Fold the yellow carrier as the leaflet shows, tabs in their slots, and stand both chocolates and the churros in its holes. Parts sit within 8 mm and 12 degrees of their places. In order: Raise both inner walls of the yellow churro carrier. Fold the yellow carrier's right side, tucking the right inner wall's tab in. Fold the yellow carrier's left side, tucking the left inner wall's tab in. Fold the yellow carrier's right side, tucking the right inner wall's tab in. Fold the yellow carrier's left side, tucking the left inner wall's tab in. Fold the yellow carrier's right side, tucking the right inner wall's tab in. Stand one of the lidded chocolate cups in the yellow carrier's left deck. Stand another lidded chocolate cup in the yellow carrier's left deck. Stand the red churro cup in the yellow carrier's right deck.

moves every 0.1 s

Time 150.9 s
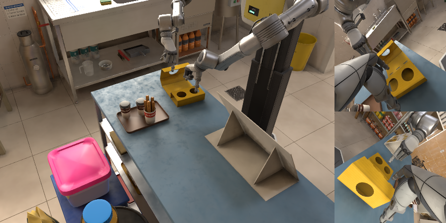C541 R498723615477597489545500411074t509490633i516613634m507547580r489544572e521667723 L531728572488599492543498410070t509510633i517392636m507453580r489456571e595622509

R496499515484502492500 L521476461494500497500
R493505520483501491500 L521476460494500497500
R492512520482501492500 L521477459494500497500
R493516515483501493500 L520477459494500496500
R497512508489500495500 L520478459494500496500
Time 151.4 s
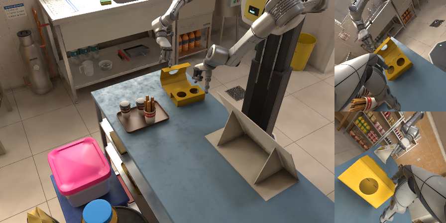C541 R494728622489592461541468414074t509490633i516613634m507547580r489544572e529665734 L541716552492598482543487411070t509510633i517392636m507453580r489456571e602599506

L519479461495500497500
L514486474497500498500
R502499499 L507494489
hold
L501500500499500499500
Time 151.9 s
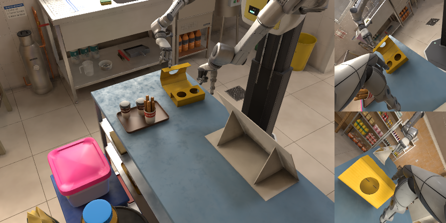C541 R494728622491591460541467415074t509490633i516613634m507547580r489544572e531667734 L545711543494598479543483411070t509510633i517392636m507453580r489456571e604587508

hold
hold
hold
hold
hold
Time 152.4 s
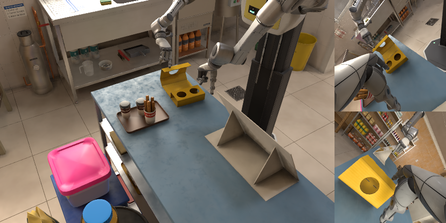C541 R494728622491591460541467415074t509490633i516613634m507547580r489544572e531667734 L545711543495597478543482411070t509510633i517392636m507453580r489456571e604587509

R502498500
hold
R502499500 L502499500
hold
hold
R503507501494502497500
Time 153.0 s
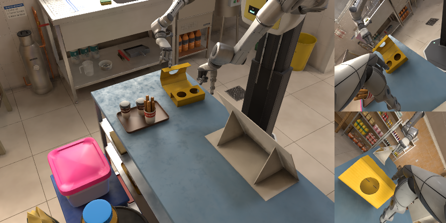C541 R494728622491591459541466415074t509490633i516613634m507547580r489544572e531667734 L545711543495597478543482411070t509510633i517392636m507453580r489456571e604587509

R504515501487503494500
R506520497485502493500
R508519488486501494500
R511521479489500496500
R512522474494500498500i500499500
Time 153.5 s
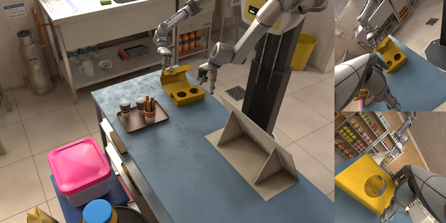C541 R498739616499580440535444425074t509490633i516613634m507547580r489544572e541685728 L545711543495597478543482411070t509510633i517392636m507453580r489456571e604587509

R511519476504500501500
R509513481512500505500
R509509485517500508500
R509509486518500509500
R509510486518500509500
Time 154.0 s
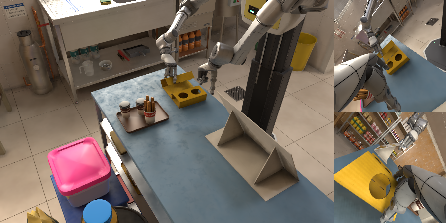C541 R502746607490591460539466415074t509489633i516612634m507547580r489544572e533682723 L545711543495597478543482411070t509510633i517392636m507453580r489456571e604587509

R508512486518500509500
R506513489518501508500m499500500
R505514492517501508500t500502500
R503513496513501506500
R502509498508500505500t500502501
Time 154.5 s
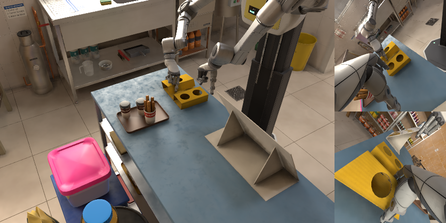C541 R503753604479597485541495409074t509490632i516612634m506547580r489544572e530686714 L545711543495597478543482411070t509510633i517392636m507453580r489456571e604587509

R501505500
R502502500501500501500
Rm501500500
Rt500504501
hold
R503501497500497500500t500504501
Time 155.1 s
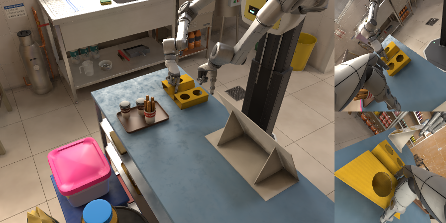C541 R503754604477596487542497409074t509489633i516612634m507547580r489544572e531688713 L545711543495597478543482411070t509510633i517392636m507453580r489456571e604587509

R504501494500494500500t500504500
R504500495
hold
Rt500502500
Rt500504502i500491502
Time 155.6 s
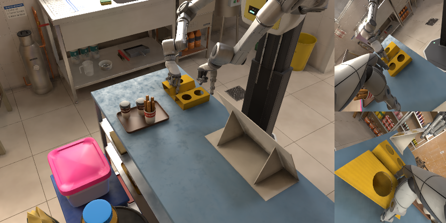C541 R504755602478596486546497411071t509493633i516612634m507547580r489544572e529687711 L545711543495597478543482411070t509510633i517392636m507453580r489456571e604587509

Rt500503501i500488501
Rt501511502i500490503
Rt501515502m500500498r500500498
Rt500514502i500495502m500500497r500500497
Rt500511501i501491501m500500497r500500497
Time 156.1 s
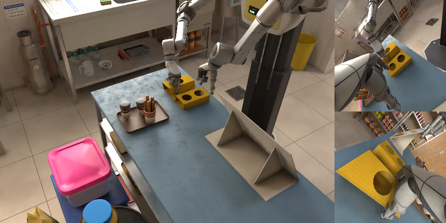C541 R504754602478596485546497411063t510498634i516607636m507547578r489544569e529687711 L545711543495597478543482411070t509510633i517392636m507453580r489456571e604587509

Rt500511501i501489502m500500497r500500497
Rt500512501i501489502m500500497
Rt499512501i500489502
Rt499513501i500487502r500501499
Rt499514501i500486502m500500499r500501499 L500508508501498499500
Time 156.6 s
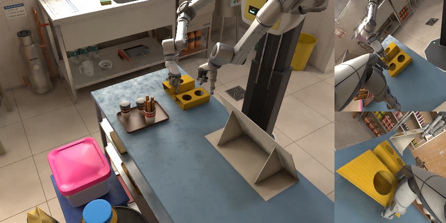C541 R504754602478596485546497411060t510500634i516604636m507548575r489544566e529687711 L545711543495597478543482411070t509510633i517392636m507453580r489456571e604587509

Rt499516501i500486502m500500498r500501499 L498522521502494498500
Rt499517501i501486502r500500499 L495535532501493497500
Rt499519501i501485502r500500499 L491540535
Rt499520501i501484502m500500499r500500499 L489540536
Rt499521501i500482502m500500499r500500499 L489539533
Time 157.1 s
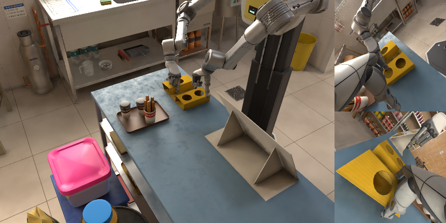C541 R504754602478596485546497411059t510500634i517603636m507548573r489545565e529687711 L541730559501598479548482414070t509510633i517392636m507453580r489456571e596607509

Rt499522501i500481502r500500499 L491535527
Rt499523501i501480502m500500499 L494529518
Rt499525500i501479501m500500498r500501499 L496523509
Rt499526500i501478501 L499519503
Rt499527500i501478501r500500499 L501513500
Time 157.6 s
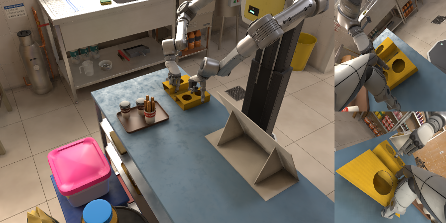C541 R504754602478596485546497411056t510501634i517599636m507548571r489546564e529687711 L538743566500598480548482414070t509510633i517393636m507453580r489456571e592624513

Rt499529499i501479501r500500499 L502506499
R502499499500498500500t499530499i501478501m500500499 Li500494498
R503498497500497500500t499531499i501477501r500500499 Li500493498
R505496494500497500500t499530499i501476501m500500499
R507496490t499532499i501475501m500500499r500501499 Li501492497
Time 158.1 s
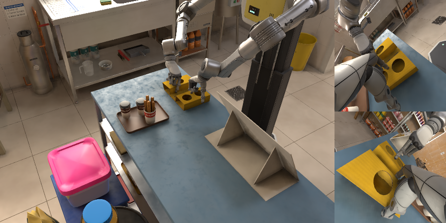C541 R505754601478596485548497412056t510501634i516598636m507548570r489545562e528686711 L538743566498598481548484414071t509510633i516391635m507453580r489456571e594626511

R508497487500498500500t499533499i502474500m500500499
R509498487t499535499i502473500m500501499r500501499 Li501493498
R508501489t500537499m500501499
R506503492t500538499i502474500r500500499
R505505495t500539499i502475500m500500499 Li501493497
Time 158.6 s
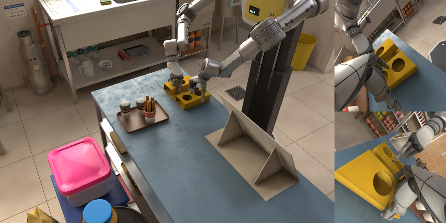C541 R507753597478596486548498412057t510499633i516595637m507549569r489547561e528688707 L538743565498598481548484414073t509510633i516389634m507453580r489456571e594626511

R504506497t500539499
R503507498t500540499
Rt502540499i502472499
Rt502540499
Rt502540499
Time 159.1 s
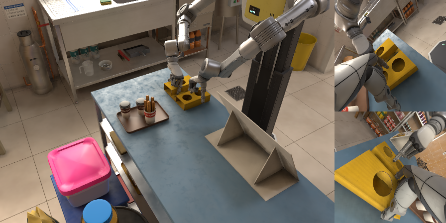C541 R507753597477596487548500412058t510496633i517592637m507549568r489546561e528689706 L538743565498598481548484414073t509510633i516388633m507453580r489456571e594626511

Rt502541499 Li501495499
Rt502541499 Li501496499
Rt502541499
Rt502541499 Li501498499
Rt502541499 Li501501500
Rt502541499 Li501502501
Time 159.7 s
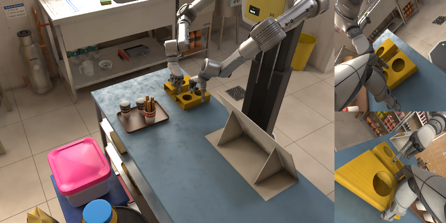C541 R507753597477596487548500412058t510496633i517592637m507549568r489546561e528689706 L538743566498598481548484414073t509510633i516389634m507453580r489456571e594626511

Rt502541499 Li501504502
Rt502541499 Li501506502
Rt502541499
Rt502541499
Rt502541499 Li501507502
Rt502541499 Li501508502
Rt502541499
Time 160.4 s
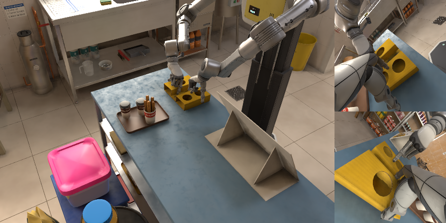C541 R507753597477596487548500412058t510496633i517593637m507549568r489546561e528689706 L538743566498598481548485414071t509510633i516391635m507453580r489456571e594626511

Rt502541499 Li501508502
Rt502541499
Rt502541499 L502504498i501508502
Rt502541499 Li501510502
Rt502541499
Rt502541499 Li501511502
Rt502541499
Rt502541499
Rt502541499 Li502510502
Rt502541499
Rt502541499
Rt502541499
Rt502541499
Rt502541499
Rt502541499
Rt502541499
Rt502541499
Rt502541499
Rt502541499
Rt502541499
Rt502541499
Rt502541499
Rt502541499
Rt502541499
Rt502541499
Rt502541499
Rt502541499
Rt502541499
Rt502541499 Li501510502
Rt502541499
Rt502541499
Rt502541499
Rt502541499
Rt502541499
Rt502541499
Rt502541499
Rt502541499
Rt502541499
Rt502541499
Rt502541499
Rt502541499
Rt502541499
Rt502541499
Rt502541499
Rt502541499
Rt502541499
Rt502541499
Rt502541499
Rt502541499
Rt502541499
Rt502541499
Rt502541499
Rt502541499
Rt502541499
Rt502541499
Rt502541499
R503505499498498498500t502541499
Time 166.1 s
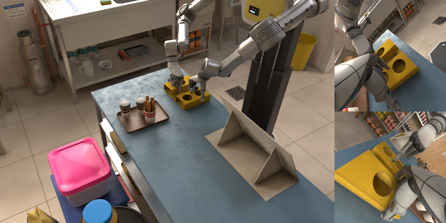C541 R507753596477596487548500412058t510497633i517593637m507549568r489546561e528689706 L538743566498598481548485414071t509510633i517392635m507453580r489456571e594626511

R503502498498497498500t502541499
R503501498498496498500t502541499
R503501498498497499500t502541499
Rt502541499
Rt502541499 Li500509502
Rt502541499
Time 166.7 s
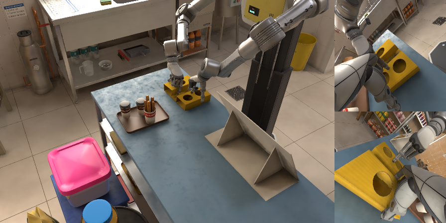C541 R507753596478597486550499414058t510497633i517593637m507549568r489546561e527688706 L538743566498598482548485414070t509510633i517394636m507453580r489456571e594626511

Rt502541499
Rt502541499
Rt502541499 Li500510502
Rt500525501i501481500 Li499509502
Rt500510501i500493500
Rt500499500i500500501
Ri500500501 Li500508501
